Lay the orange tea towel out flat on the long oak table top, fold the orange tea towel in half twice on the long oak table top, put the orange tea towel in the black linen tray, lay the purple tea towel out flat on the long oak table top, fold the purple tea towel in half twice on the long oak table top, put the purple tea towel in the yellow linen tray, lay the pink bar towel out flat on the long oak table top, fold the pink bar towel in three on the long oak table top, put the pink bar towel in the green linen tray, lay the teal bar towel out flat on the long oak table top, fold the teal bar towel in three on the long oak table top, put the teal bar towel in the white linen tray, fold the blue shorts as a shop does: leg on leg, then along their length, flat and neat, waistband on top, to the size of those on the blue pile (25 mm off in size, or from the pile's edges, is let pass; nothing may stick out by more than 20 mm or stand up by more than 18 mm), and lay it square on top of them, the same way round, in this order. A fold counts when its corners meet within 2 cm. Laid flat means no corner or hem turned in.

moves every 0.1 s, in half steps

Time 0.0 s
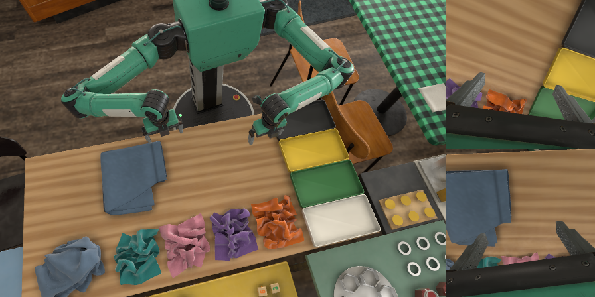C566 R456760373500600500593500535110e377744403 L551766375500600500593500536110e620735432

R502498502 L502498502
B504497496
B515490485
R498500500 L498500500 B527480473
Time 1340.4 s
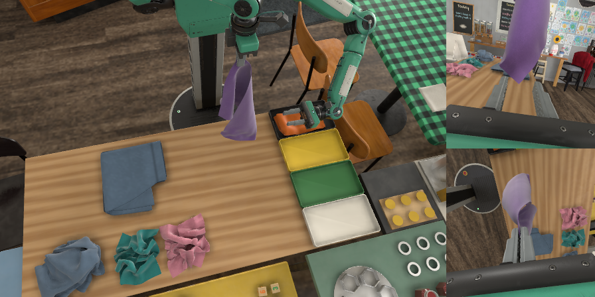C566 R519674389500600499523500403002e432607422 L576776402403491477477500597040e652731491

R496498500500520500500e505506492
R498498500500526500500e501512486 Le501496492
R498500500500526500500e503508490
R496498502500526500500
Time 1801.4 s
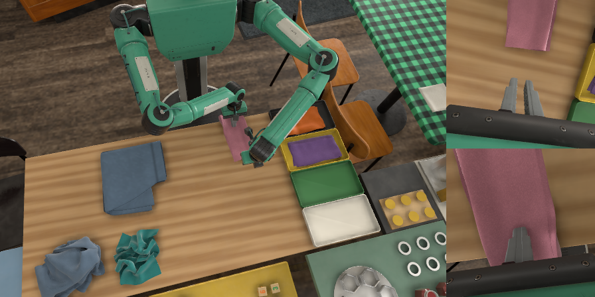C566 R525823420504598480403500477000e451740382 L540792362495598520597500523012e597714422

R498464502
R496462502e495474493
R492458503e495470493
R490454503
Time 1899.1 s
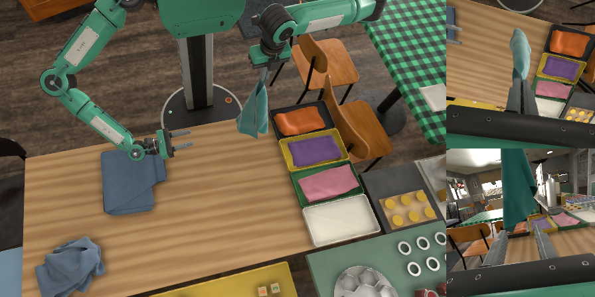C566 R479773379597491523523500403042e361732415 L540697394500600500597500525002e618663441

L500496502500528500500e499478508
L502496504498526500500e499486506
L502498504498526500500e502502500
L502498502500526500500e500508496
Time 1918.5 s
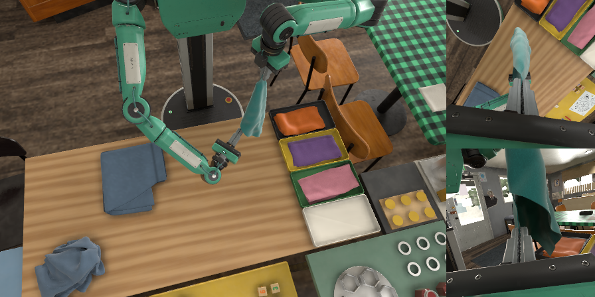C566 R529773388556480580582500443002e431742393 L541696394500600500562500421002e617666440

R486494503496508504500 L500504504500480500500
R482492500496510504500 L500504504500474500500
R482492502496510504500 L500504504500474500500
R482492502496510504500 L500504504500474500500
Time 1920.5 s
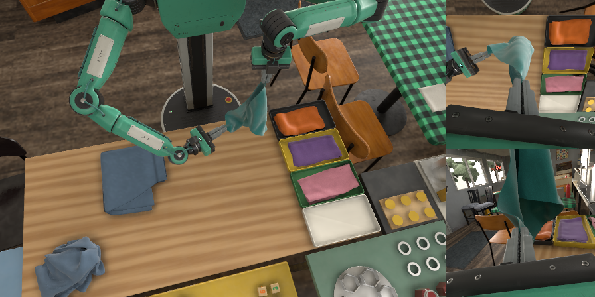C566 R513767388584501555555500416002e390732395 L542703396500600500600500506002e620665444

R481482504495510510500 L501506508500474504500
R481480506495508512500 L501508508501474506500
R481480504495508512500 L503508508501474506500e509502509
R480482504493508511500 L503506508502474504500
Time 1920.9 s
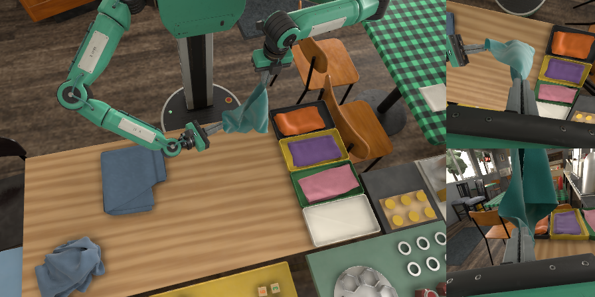C566 R509764388587510549549502413002e382725396 L543704397496600500597504526002e622665445

R478480504493510511500 L501506508502476504500
R478480504495510512500 L501506508502476504500
R480480502495510512500 L501506508501474506500
R480482504495508514500 L501506508499474506500
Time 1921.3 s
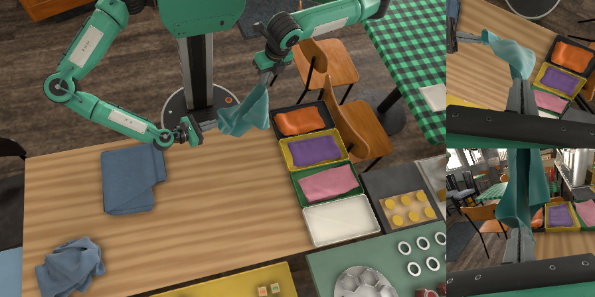C566 R504760389589520542542502409002e375718397 L543706398492600500590507543002e624666447

R480482504495508514500 L503508510500474504500
R480480502495508512500 L501508508502474504500
R480482502495510512500 L501506508501476506500
R480482504495510512500 L503506508501476506500
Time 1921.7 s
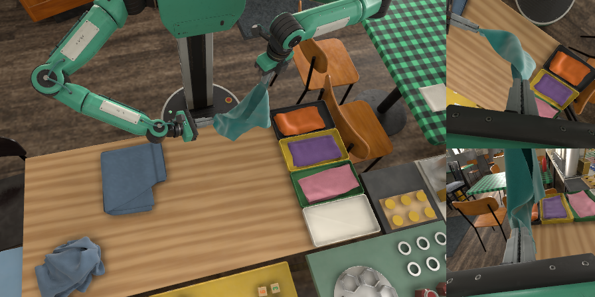C566 R500756389589529535536502407002e369710399 L544708399489599499580509559002e626667450

R480482504495508512500 L503506508502474504500
R479480506495508512500 L501506510502474504500e507498511
R477480506495508514500 L501506510502474504500
R478482504495510514500 L503506508500474504500
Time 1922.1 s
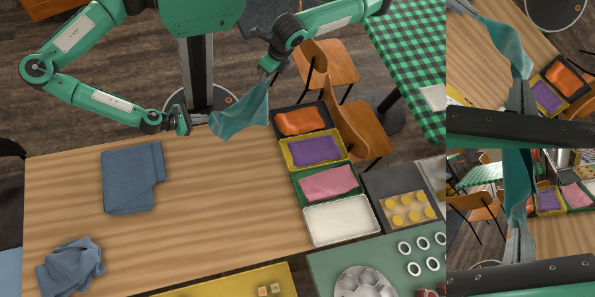C566 R495753389588539528530502405002e364701401 L544710401486599498566511574002e628667453

R480482502495510512500e487450505 L503506508500474504500
R480480504495508512500 L503506508501474506500
R480478504495508514500 L503506508501476506500
R481476504494504516500 L503506510503476506500
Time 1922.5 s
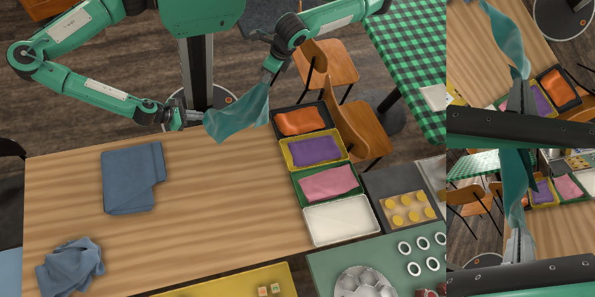C566 R490749390585548521523500403002e361689403 L545711402483598496551513585002e631669456

R485472507496500520500 L501506512505476507500
R485468507498498522500 L501506512507478507500
R485468507498500522500 L503508510507478507500
R483468506498500522500 L501508510507478507500
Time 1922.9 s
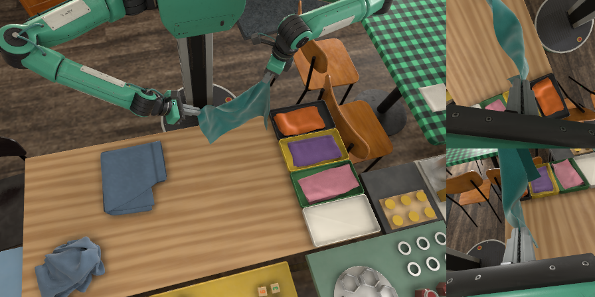C566 R487742390577560520523502403002e362674403 L545713404478598498535510593002e632670458

R483468506496498522500 L501506512507478507500e507502511
R483468506496498522500e508456505 L501506514507478507500e507500513
R483470506498500520500e501474506 L501506514507476507500
R481470506498500520500e501478506 L499506512507476507500
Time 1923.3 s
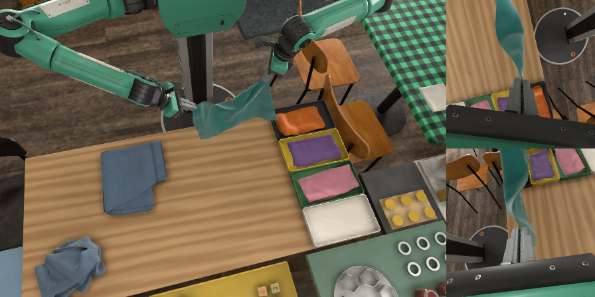C566 R483736391567572519524504403002e363664405 L545715406474596499518506598002e634671461

R481468506498498522500e504480504 L499506508507478507500
R483468506498498522500e506482505 L501508508507478507500
R483468506498498520500e508476505 L501508510507478507500
R483468506498500520500 L499506512507478507500
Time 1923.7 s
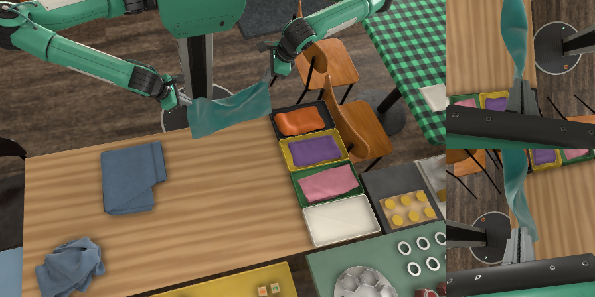C566 R479729392555582519524506403002e363659407 L545717407469595500502500600002e636673463

R481468506496500522500 L499506512507478507500
R481468506498498522500 L501506512507476507500
R481466506498498520500 L501506510507476509500
R483466504498500520500 L499506508507478509500
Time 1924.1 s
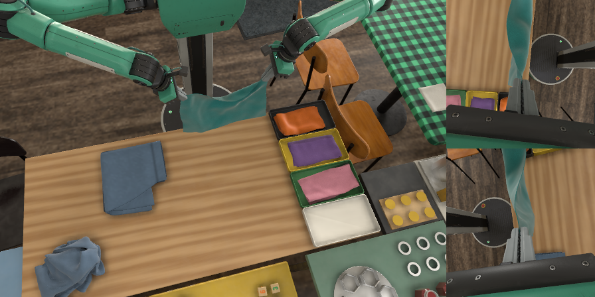C566 R475722393541589517523508403002e366651409 L545719409463593500484494599002e638674467

R483470504498500520500 L499506508507480507500
R489482505499500514500 L499502508504486502500
hold
hold
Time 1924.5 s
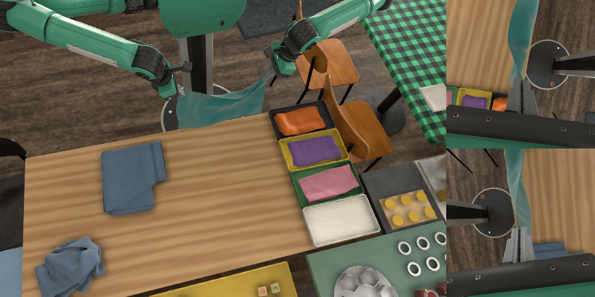C566 R474719393534593516523509403002e368646410 L545719410462592499477491597002e639675469

R498498502
hold
hold
L500498502
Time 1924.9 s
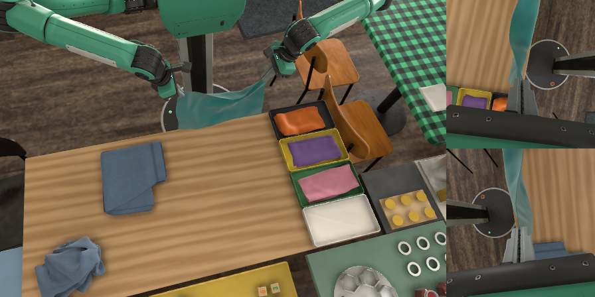C566 R474719393534593517523509403002e368646410 L545719410462592499477491597002e639675468

L498498502
R500498502
hold
hold
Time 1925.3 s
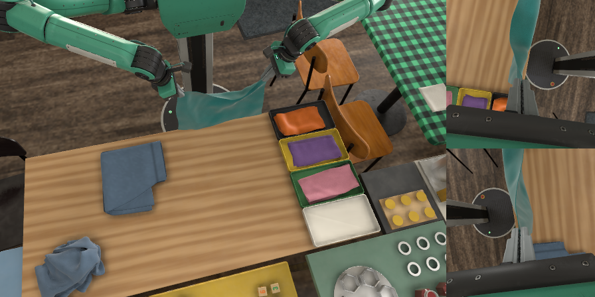C566 R474719393534593517523509403002e368646410 L545719410462592499477492597002e639675468

L500500502
hold
hold
hold
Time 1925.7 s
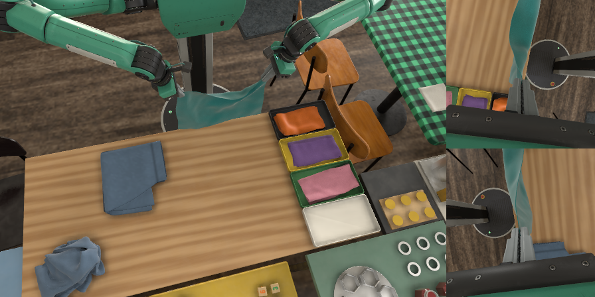C566 R474719393534593517523509403002e368646410 L545719410462592499477492597002e639675468

hold
hold
hold
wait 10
R500500502
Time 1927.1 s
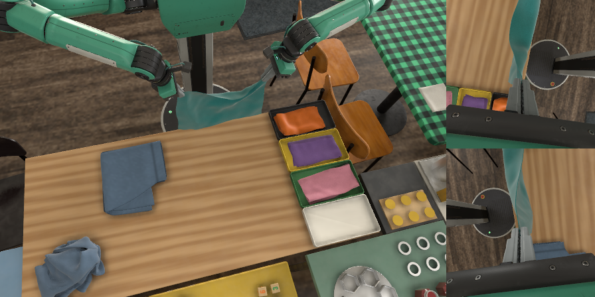C566 R474719393534593517523509403002e368646410 L545719410462592499477492597002e639675468

hold
hold
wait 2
R493508513504500500500 L500508518504500502500
R483518526510500501500 L503518532510500503500
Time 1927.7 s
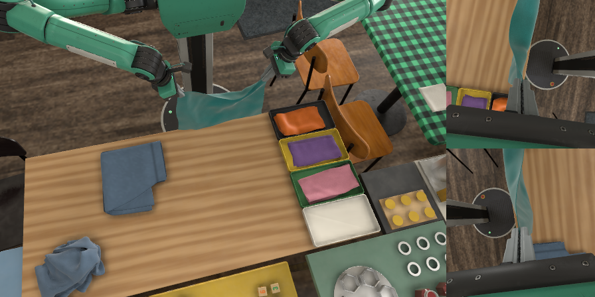C566 R473720394534592518523510403002e368647410 L545720411461592500477490597002e639676469

R479522534512500503500e480536494 L502522538512500503500
R481520532510500503500 L500518536512500503500
R488512521506500501500 L500510522
L501504508
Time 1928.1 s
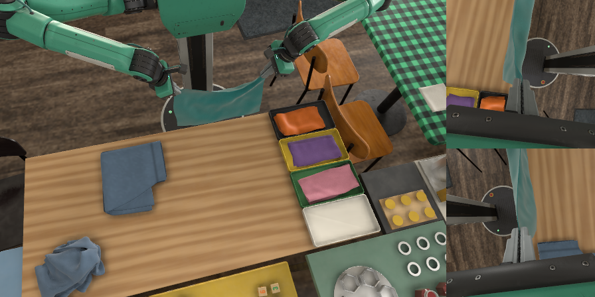C566 R470724400533591524523517404002e364652410 L545724417459591506477483596002e641678472

hold
hold
hold
hold
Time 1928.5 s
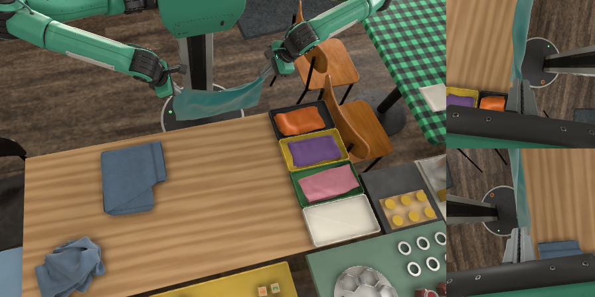C566 R470724400533591524523517404002e364652410 L546724417459591507477483596002e641679472

hold
R498500502
R500506502e504510496 L500506502e498502496
R500520502e504522496 L498518502e498514496
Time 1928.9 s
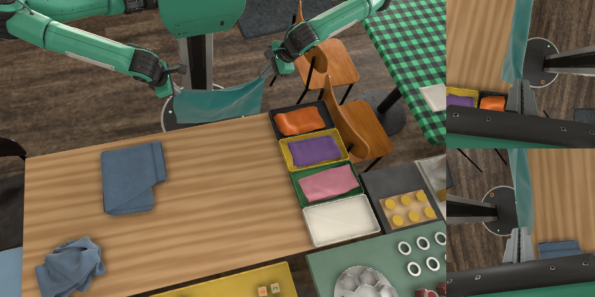C566 R470725400533591524523517404002e364653409 L546725417459591507477483596002e641679472

R500534502e504536496 L498532502e498532496
R498544502e505544494 L500544502e498544496
R500544502e505542494 L500546502e500544498
R500544504e505540494 L500544502e498542496
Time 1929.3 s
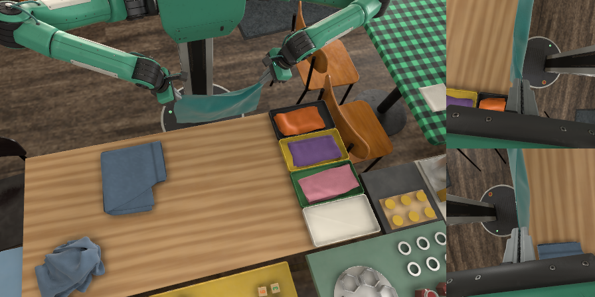C566 R470734399533591524523517404002e364661409 L546734417459591507477483596002e641686472

R500536504e504538496 L500534504e498536496
R498532504e504536498 L500532504e498534498
R498532502e504536498 L500534504e498536496
R500536502e504538496 L500536502e498538496
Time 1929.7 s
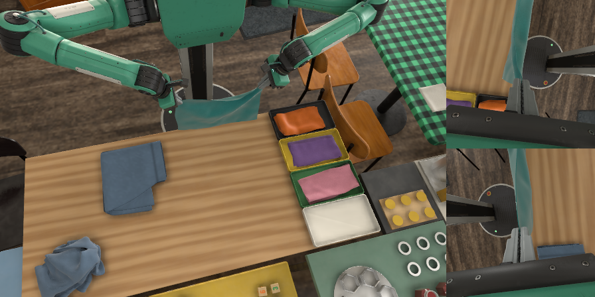C566 R470742400533591524523517404002e364669409 L546742418459591507477483596002e641694472

R500536502e504538496 L500536502e498538496
R500536502e504538496 L500536502e498538496
R498532502e504536498 L500532502e498536496
R498532504e504538498 L500532504e498536496
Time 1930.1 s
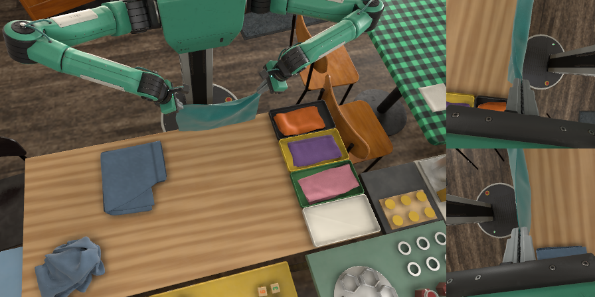C566 R470750400533591524523517404002e364677409 L546750417459591507477483596002e641702472

R500532504e504538498 L498532504e498536496
R500526502e504536498 L498526502e498534496
R500514502e504524500 L500514502e498524496
Re504510498
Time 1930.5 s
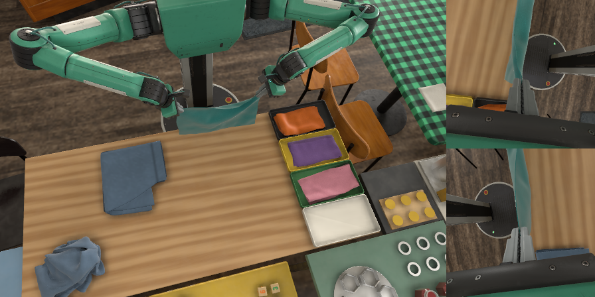C566 R470756400533591524523517404002e364683409 L546755418459591507477483596002e641709472

hold
hold
hold
hold
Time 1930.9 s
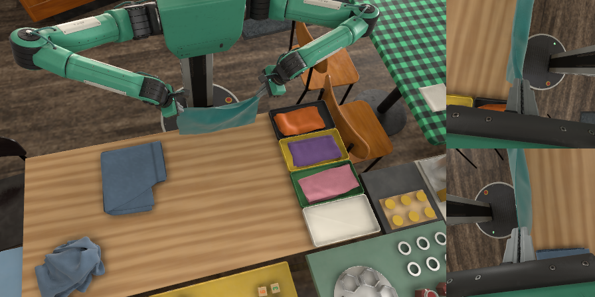C566 R470756400533591524523517404002e364684409 L546755418459591507477483596002e641709472

hold
hold
hold
hold
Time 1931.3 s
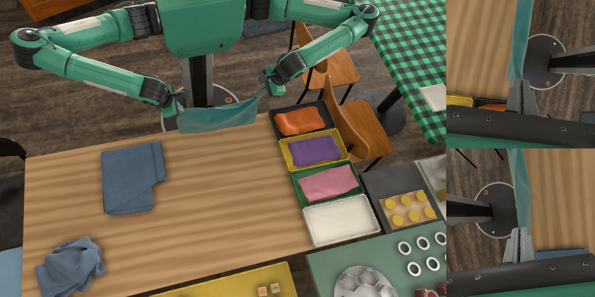C566 R470756400533591524523517404002e364684409 L546755418459591507477483596002e641709472

hold
hold
hold
hold
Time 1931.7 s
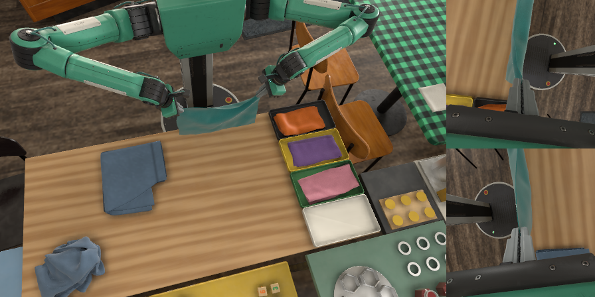C566 R470756400533591524523517404002e364684409 L546755418459591507477483596002e641709472

hold
hold
hold
R494508522508500503500 L494508520508500501500
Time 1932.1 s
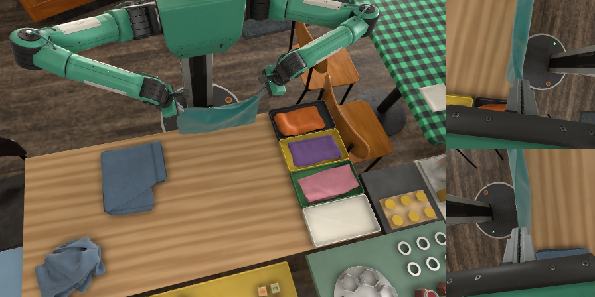C566 R470756400533591524523518404002e364684409 L545755418459591507477482596002e641709472

R490516539516500504500 L490516539514500503500
R489520547518500504500 L489520547518500504500
R487520549518500506500 L489520547518500504500
R487520547518500506500 L489518549518500504500
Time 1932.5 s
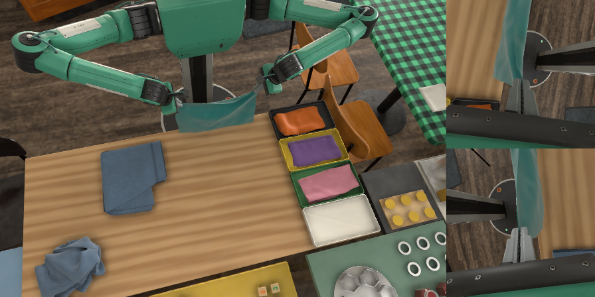C566 R467760410529589536522531407002e363686409 L543760427457588518478470593002e641712473

R487518547518498504500e502510496 L487518549518502504500
R487516547518498504500e503510494 L487518547518502504500e500508500
R490518543518500504500e499524490 L488522545518500504500
R493530533514500503500e497540486 L490530535514500503500
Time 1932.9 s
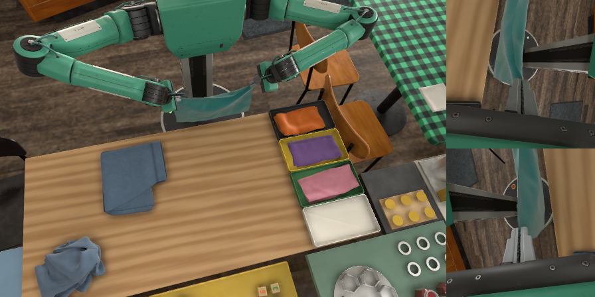C566 R465765419527584547521543412002e363690407 L541765437455584529479458588002e642714474

R493544525510500503500e502540484 L493544527510500503500
R494548522508500503500 L496548522508500501500
R496548524508500503500 L496548522508500501500
R494548522508500501500e504536484 L496548522508500501500
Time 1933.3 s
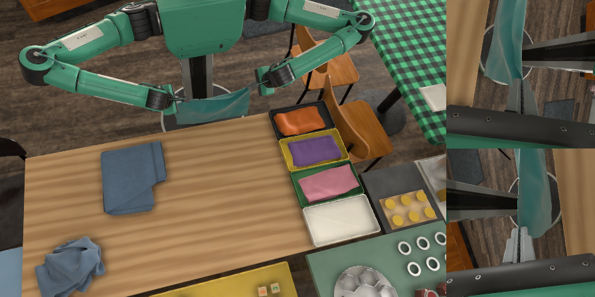C566 R464775423525581553520549415002e364697404 L540775441454581535480452585002e642719474

R494548522508500501500e499548486 L496548522508500503500
R494550522506500503500e503544486 L494546522508500503500
R496546522506500503500e507532487 L492542521506500501500
R497528514e507516491 L497526514504500500500
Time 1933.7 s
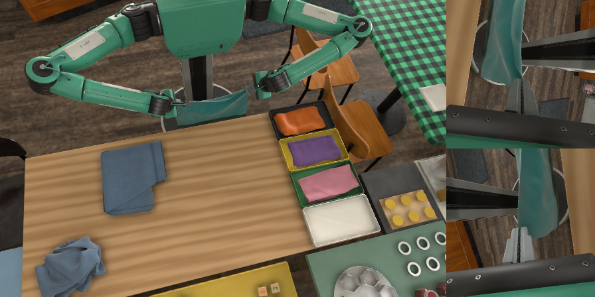C566 R463786427524579557520553418002e364706401 L539785446453579539481447583002e642724473

L499508506
hold
hold
R500498502
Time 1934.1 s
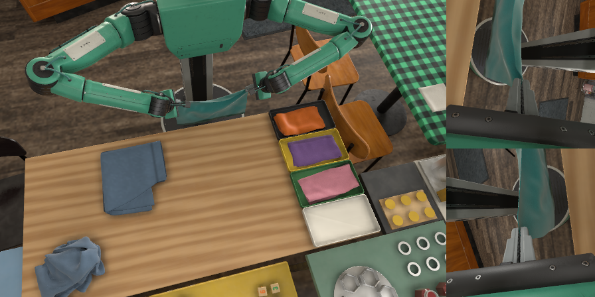C566 R463786428524579557520553418002e364706401 L539785446453579539481447582002e642725473

hold
hold
hold
hold
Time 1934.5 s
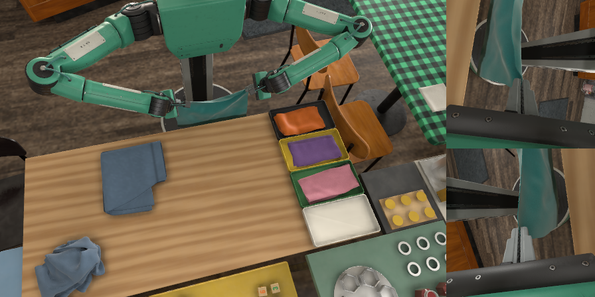C566 R463786428524579557520553418002e364706401 L539785446453579539481447582002e642725473

hold
hold
hold
hold
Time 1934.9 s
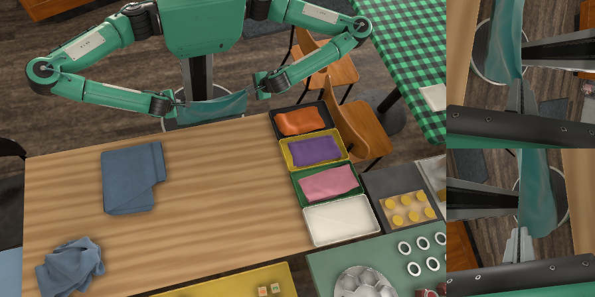C566 R463786428524579557520553418002e364706401 L539785446453579539481447582002e642725473

hold
hold
hold
hold
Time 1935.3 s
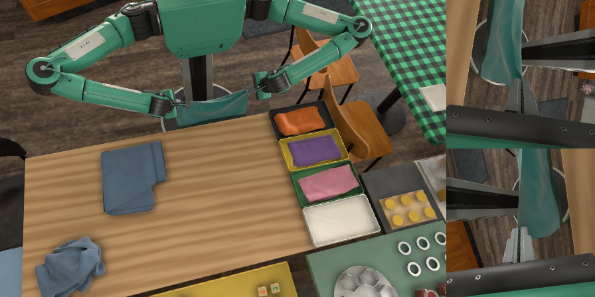C566 R463786428524579557520553418002e364706401 L539785446453579539481447582002e642725473

hold
hold
hold
hold
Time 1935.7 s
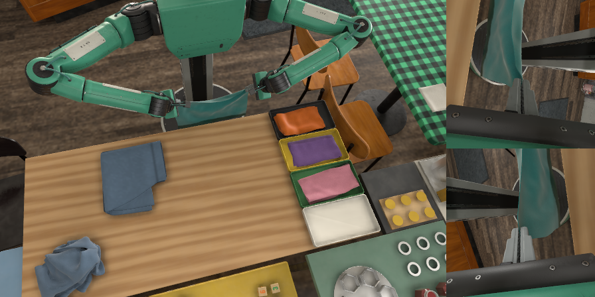C566 R463786428524579557520553418002e364706401 L539785446453579539481447582002e642725473

hold
hold
hold
hold
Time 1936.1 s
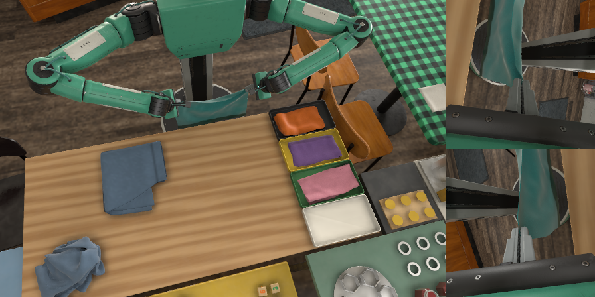C566 R463786428524579557520553418002e364706401 L539785446453579540481447582002e642725473

hold
hold
hold
hold
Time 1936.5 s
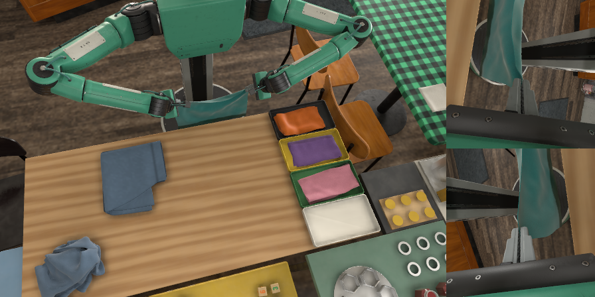C566 R463786428524579557520553418002e364706401 L539785446453579539481447582002e642725473

hold
hold
hold
hold
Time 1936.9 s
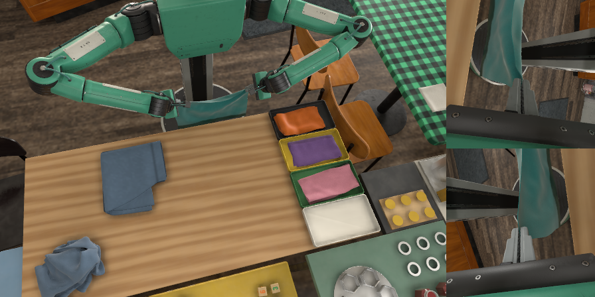C566 R463786428524579557520553418002e364706401 L539785446453579539481447582002e642725473

R501506490500500502500 L503506490500500498500
R504512478500498504500 L506512478500502496500
R507514471502496504500 L509516473502504496500
R507514471500498504500 L509516471503504494500
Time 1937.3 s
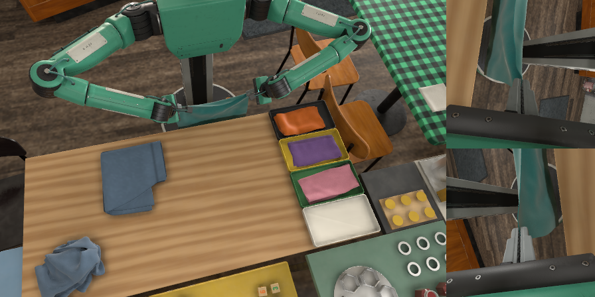C566 R464789422521579558520554418002e367706399 L540788441455579541481446582002e641725470

R505514472499498506500 L507516473
R503512474499496506500 L507516473500502496500
R505514472500496504500 L509516473503502494500e489498473
R505516472500498504500 L511516471503504494500
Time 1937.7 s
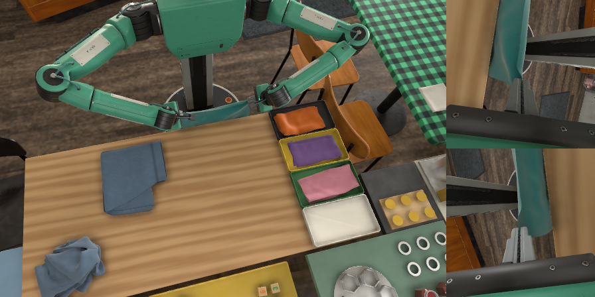C566 R465792416517580558520555419002e372707395 L542792434459580543480446582002e638726464

R505516472500498504500e528500483 L509516471500504496500
R505514472499498506500 L509516473500502496500
R505514472 L511514473
R505514470 L511514473502500498500
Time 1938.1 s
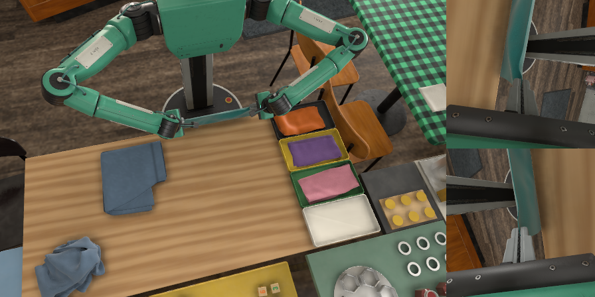C566 R466796410514580558519555419002e377708392 L544796428461581544480446582002e636727460

R507514469500500500500 L509514471
R507514469 L507516471
R507514469502500500500 L507516471502500500500
R507514471 L507514471
